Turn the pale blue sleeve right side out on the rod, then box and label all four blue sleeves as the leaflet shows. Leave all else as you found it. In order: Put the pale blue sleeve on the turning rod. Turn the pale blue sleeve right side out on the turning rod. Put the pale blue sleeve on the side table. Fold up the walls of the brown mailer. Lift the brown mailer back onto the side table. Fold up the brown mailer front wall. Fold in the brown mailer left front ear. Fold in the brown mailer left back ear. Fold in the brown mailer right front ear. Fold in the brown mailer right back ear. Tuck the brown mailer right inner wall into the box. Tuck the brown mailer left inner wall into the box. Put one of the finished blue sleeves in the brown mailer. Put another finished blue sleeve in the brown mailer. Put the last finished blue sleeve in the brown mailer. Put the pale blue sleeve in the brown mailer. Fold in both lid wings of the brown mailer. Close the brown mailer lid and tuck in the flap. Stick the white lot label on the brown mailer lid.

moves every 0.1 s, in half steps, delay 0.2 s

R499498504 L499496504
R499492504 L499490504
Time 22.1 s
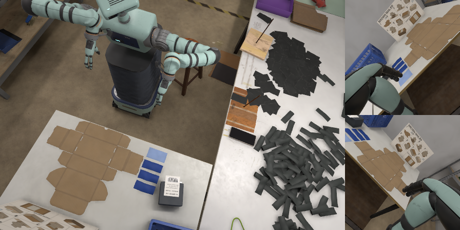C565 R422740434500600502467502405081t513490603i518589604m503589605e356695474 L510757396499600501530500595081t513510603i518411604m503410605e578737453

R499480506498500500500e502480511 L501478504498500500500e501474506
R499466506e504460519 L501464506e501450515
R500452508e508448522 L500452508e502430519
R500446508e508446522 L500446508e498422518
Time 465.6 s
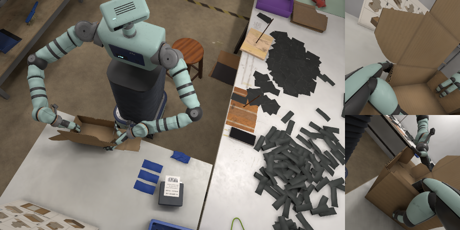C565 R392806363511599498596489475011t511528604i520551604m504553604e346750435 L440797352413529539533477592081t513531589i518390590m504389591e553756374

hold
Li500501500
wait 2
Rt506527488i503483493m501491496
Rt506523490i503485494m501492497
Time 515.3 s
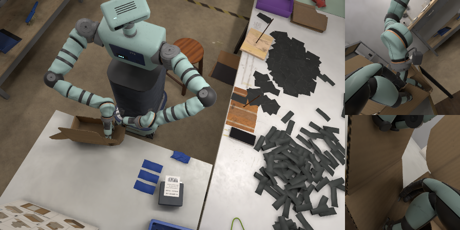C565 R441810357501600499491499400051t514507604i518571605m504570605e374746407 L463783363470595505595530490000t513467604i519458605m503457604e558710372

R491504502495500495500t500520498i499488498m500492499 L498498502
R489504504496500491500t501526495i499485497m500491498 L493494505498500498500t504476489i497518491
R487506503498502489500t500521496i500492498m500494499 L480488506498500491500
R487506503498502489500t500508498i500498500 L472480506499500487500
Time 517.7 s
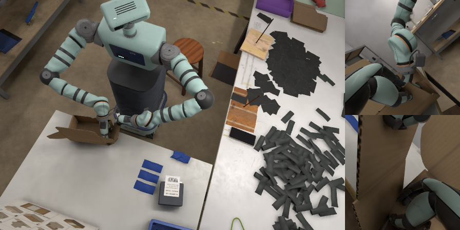C565 R438810357512599497490498401028t513520604i517561605m504560604e367747412 L459782364459591506590542490000t514467604i518457606m503456605e561720373

R500462502t502526490i500481494m500490497 L527520498503498523500t502477489i498520490
R499450504t501511496i500492497m500494499 L510506502500498510500
R497444503t500499501i499499500m500499500e495462495 L501500506
R497444503t500494503i499500501m500501502e495460495
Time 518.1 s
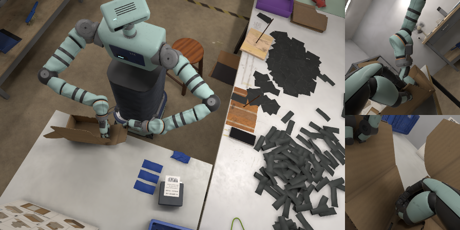C565 R438803357513599497490498401000t514540599i518546602m504549602e366743411 L464786362443582507581558491000t513467604i517458606m503456605e571737380

R498444502t500494503i500501501e495462497
R493446503i500501501m500501501
R474454505503500505500t499495502i500503501m500502501
R453466510504500511500t499493502i500505501m500504501
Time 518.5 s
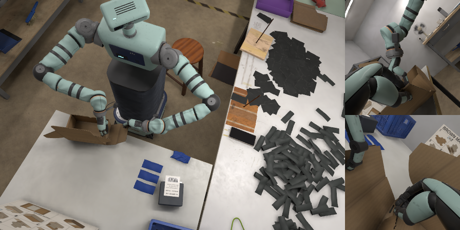C565 R437791357513599497490498401002t514533602i518547604m504550604e364734411 L464786363442581507581558491000t513467604i517458606m503456605e571738381

R434482513503502515500t499487502i500512501m500510501
R424500512503502515500t500494501i500505501m500503501
R420514510504500511500t500492500i500508500m500506500
R422524510503500507500t500497500i500502500m500501500
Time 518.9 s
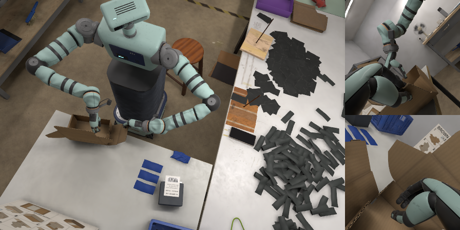C565 R424788359503600499489500401020t513523604i518556605m504557605e357729416 L464786363442581507581558491000t513467604i517458606m503456605e571738381

R425532507t500492500i500507500m500507500
R429534505t500489500i500511500m500511500
R456520503t500484500i500515500m500515500
R487506503t500486500i500514500m500514500
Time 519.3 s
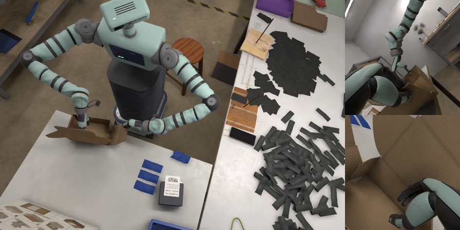C565 R407795361500600500489501401035t513516604i518563605m504563605e349731426 L464786363443582507581558491000t513467604i517458606m503456605e571738381

R500498502
hold
Rt500498500
hold
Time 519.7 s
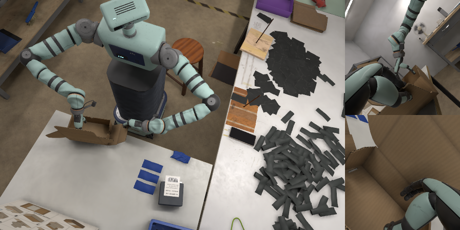C565 R405796361500600501489501401062t513502604i518577605m504577605e348732427 L464786363443582507581558491000t513467604i517458606m503456605e571738381

R499512504
R498536508500502500500e505522497
R498550510500504500500e505530497
R496550509498504500500e504534501
R496540507 L500496502t501477490m501503499
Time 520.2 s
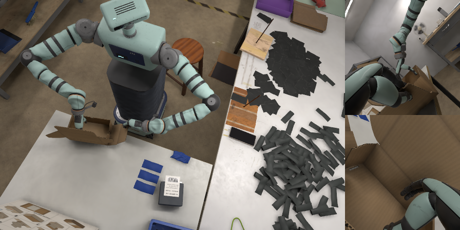C565 R405801361500600501488501401063t513501604i518577605m504577605e348736427 L464786363443582507581558491000t513467604i517458606m503456605e571738381

R499524506
R503514505 L499500504t501488496i499510496m500502499
R503510505 Lt501500500i500499500m499500500
R501508504 L500498502t500501500
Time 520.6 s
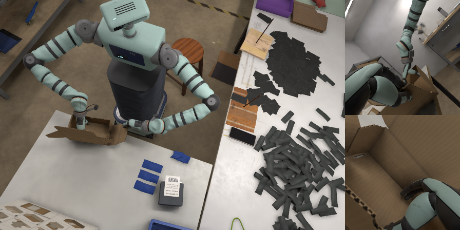C565 R405809362500600500487500401063t513501604i518577605m504577605e349740427 L464786363443582507581558491000t513467605i517458606m504456605e571738381

Li500499500m500499499
Lt500501499i500499500m500498499
Lt500502499i500498500m500497500
Lt500508499i500488500m500491501
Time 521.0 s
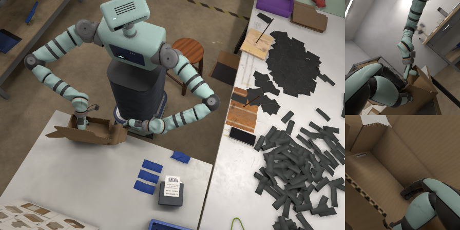C565 R405810363500600499487499401063t513501604i518577605m504577605e349741427 L464787363443582507581558491002t513470605i517456606m503455604e571738381

Lt500509500m500491501
Lt500506500i500492499m501493500
Lm501497500
hold
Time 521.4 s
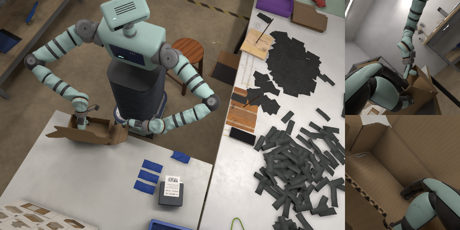C565 R405810363500600499487499401063t513501604i518577605m504577605e349741427 L464787363443582507581558491019t513477604i517446606m503446605e571738381

hold
L511492498500500502500
L530486492501502506500
R500502498 L544482487501504513500t500499500
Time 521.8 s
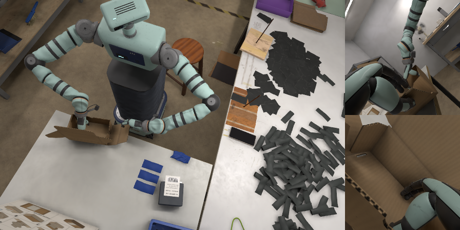C565 R405810362500600499487499401063t513501604i518577605m504577605e349741427 L464786363442581507581558491021t513478604i517444605m504445605e571738381

R498504491 L545482483501504513500t500498500
R497504485m500501501 L538492475501502515500t500503500i500496500m500496500
R498504481 L530510465503500517500
R498504481t501502500m500505501 L526524456505500517500t500506500i500494500m500494500
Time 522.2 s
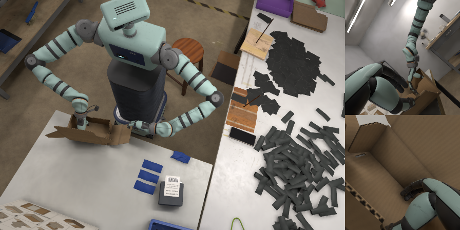C565 R405810361500600499487499401063t512500604i518577605m504574605e350741427 L474783359435575509575566490022t513478604i517444605m504444605e577739387

R498504481 L521528451502500519500t500506500i500494500m500494500
R496504481m500508501 L511532457502500519500m500495500
R494504480m500509501 L498534469502500519500t500507500i500493500m500493500
R495504485t500502501 L487536477502500519500t500504500i500496500m500496500
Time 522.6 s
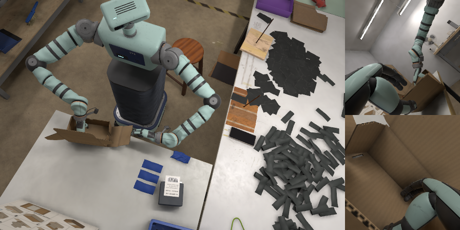C565 R405810356500600499487499401062t513501604i518577605m504573605e351741425 L479789349425565511564576492035t513485604i517436605m504437605e574749386

Rm499509501 L477538481502498521500t500508500i500492500m500492500
R498506498m499509501 L480530488503498517500
R498506500t500502500 L489514496m500495500
Rm500508501 Lm500497500
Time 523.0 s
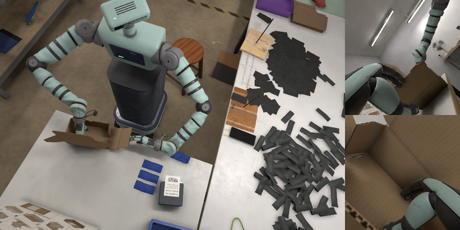C565 R404810354500600499487499401063t513501605i518577605m503576605e352741424 L475797344416553512552585493051t513492604i517428605m504429605e566761385

Rt500503500
Lm499500500
Lm500501500
R498508502m500503501
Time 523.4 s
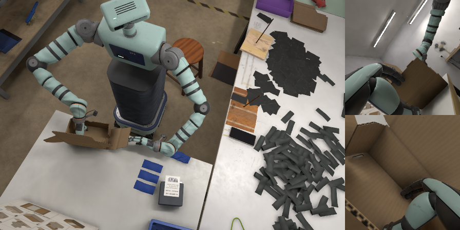C565 R404810354500600499487499401064t513502605i518577605m503581605e352741424 L475797344416553512552585493054t513494604i517427605m503427605e565762385

R498510502t499501500m500502501
R498512502m500501501
hold
R500514502m500500501
hold
R497514503t499502500m501500501
Rm501499501
hold
Rm500498501
hold
Rm501497501 L484494507t500501500i500499500m500499500
L466490517i500500501
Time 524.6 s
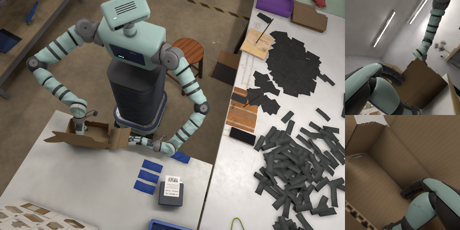C565 R404810354500600499487499401065t513501604i518577605m503580605e352741424 L475797344416553512552585493054t513494604i517427605m504427605e565762385

Rt498503500 L453486521t500503500i500498500m500497500
Rm501496501 L449482518t500501500i501500500m500499500
L450478514498500498500t500503500i500497500m500497500
Rt498504501 L451474508t500501500i500499500m500499500
